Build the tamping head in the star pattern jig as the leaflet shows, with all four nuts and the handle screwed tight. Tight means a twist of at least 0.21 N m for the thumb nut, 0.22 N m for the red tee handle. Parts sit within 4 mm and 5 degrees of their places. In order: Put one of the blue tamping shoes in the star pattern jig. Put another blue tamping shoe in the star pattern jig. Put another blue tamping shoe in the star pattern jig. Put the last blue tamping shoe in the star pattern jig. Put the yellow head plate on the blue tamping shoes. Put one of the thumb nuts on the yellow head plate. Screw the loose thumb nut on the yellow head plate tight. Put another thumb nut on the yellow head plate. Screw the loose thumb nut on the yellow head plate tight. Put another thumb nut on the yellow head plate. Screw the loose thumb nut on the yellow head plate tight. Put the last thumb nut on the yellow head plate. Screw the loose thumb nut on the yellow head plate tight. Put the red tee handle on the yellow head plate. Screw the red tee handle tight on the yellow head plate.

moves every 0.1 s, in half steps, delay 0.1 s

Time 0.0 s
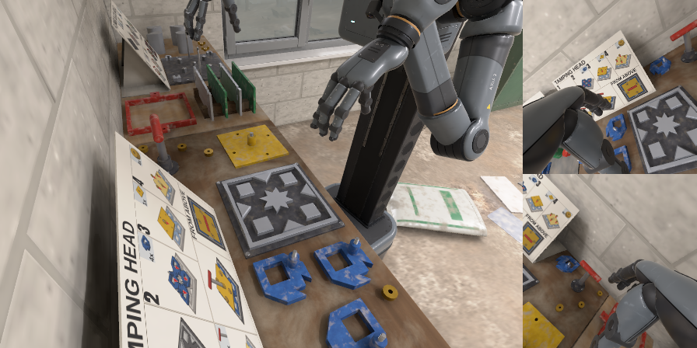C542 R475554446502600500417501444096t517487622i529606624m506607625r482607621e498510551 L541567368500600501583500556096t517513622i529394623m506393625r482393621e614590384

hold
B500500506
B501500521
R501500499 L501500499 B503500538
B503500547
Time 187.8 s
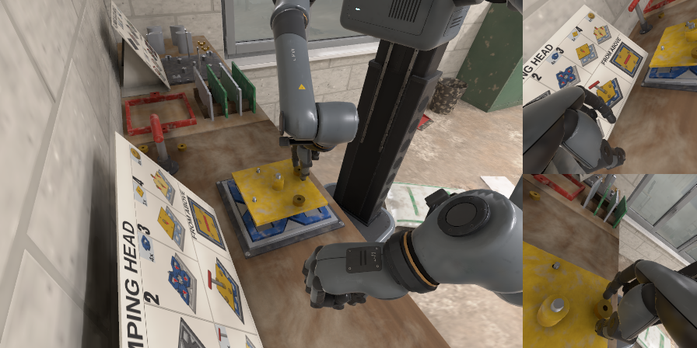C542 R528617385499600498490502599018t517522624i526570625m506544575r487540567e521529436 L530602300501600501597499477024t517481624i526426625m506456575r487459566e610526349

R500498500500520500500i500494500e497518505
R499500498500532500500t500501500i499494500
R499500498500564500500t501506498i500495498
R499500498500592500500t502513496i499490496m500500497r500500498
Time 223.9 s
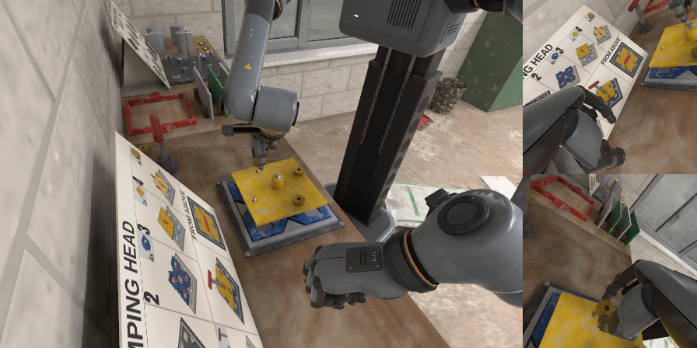C542 R502612387499600499490501600009t516528623i525564625m506545564r486542557e513524439 L530602300501600501597499477024t517481624i526426625m506456575r487459566e612528348

R500508500
R500508500
R500508500
R500508500
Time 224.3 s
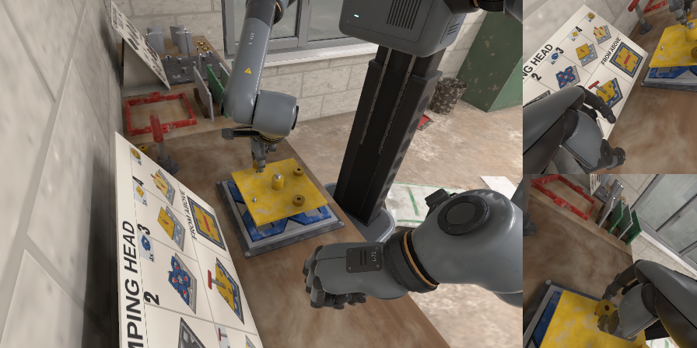C542 R502614387499600499490501600009t516528623i525564625m506545564r486542557e513526439 L530602300501600501597499477024t517481624i526426625m506456575r487459566e612528348

R501508502
R500506500
R500506500
R500506500
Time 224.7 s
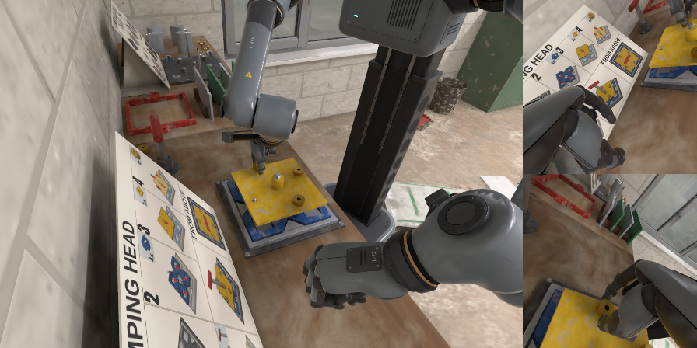C542 R502616387500600499490501600009t516529623i525564625m506545564r486542557e514527439 L530602300501600501597499477024t517481624i526426625m506456575r487459566e612528348

hold
R500498500
hold
hold
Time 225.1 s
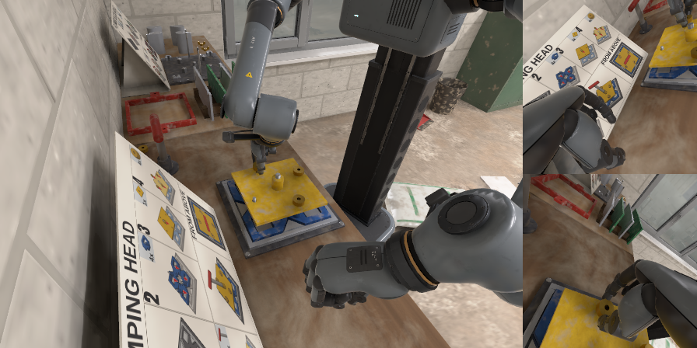C542 R502616387499600499490501600009t516529623i525564625m506545564r486542557e514528439 L530602300501600501597499477024t517481624i526426625m506456575r487459566e612528348

R500500500
hold
hold
R500500500500510500500t504517495i498483494
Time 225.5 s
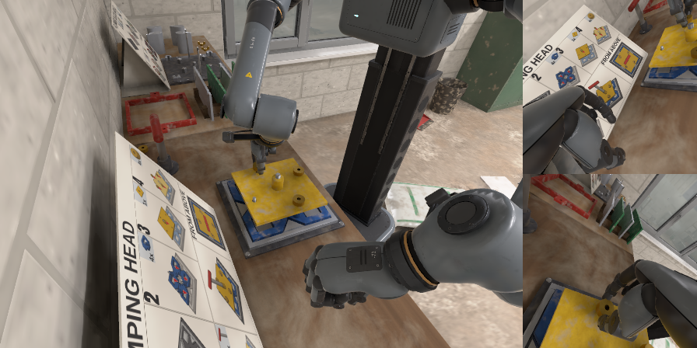C542 R502616387499600499490501600009t516529623i525564625m506545564r486542557e514528439 L530602300501600501597499477024t517481624i526426625m506456575r487459566e612528348

R500498500500522500500i498482494
R502498499500542500500t505518495
R500498497500562500500
R500498497500582500500
